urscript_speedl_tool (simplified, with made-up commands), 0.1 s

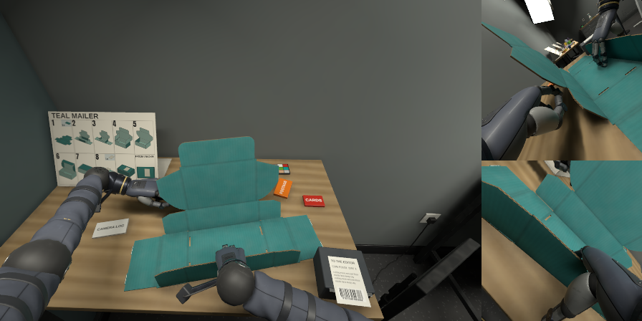R -38 643 266, 7 100 -2, -25 3 97, 96, tips 15 -13 123, 21 106 124, 4 106 125, -13 107 122, -28 104 102. L -258 601 474, 42 91 3, -91 42 -7, 0, tips 32 -78 94, 29 -110 121, 5 -40 64, -10 -38 59, -22 -37 54. Base. Camera 1521, 0 64 77, 100 0 0

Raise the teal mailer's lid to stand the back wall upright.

right: speedl(in_tool([0.000, 0.000, 0.000, 0.00, 0.00, 0.00]), a=5)
right: rq_move(0)
right: set_thumb([0.000, 0.000, 0.000])
right: set_index([0.000, 0.000, 0.000])
right: set_middle([0.000, 0.000, 0.000])
right: set_ring([0.000, 0.000, 0.000])
right: set_little([0.000, 0.000, 0.000])
left: speedl(in_tool([0.015, -0.032, 0.013, 0.00, 0.00, 0.00]), a=5)
left: rq_move(255)
left: set_thumb([0.000, 0.000, 0.000])
left: set_index([0.000, 0.000, 0.000])
left: set_middle([0.000, 0.000, 0.000])
left: set_ring([0.000, 0.000, 0.000])
left: set_little([0.000, 0.000, 0.000])
set_base([0.000, 0.000, 0.00])
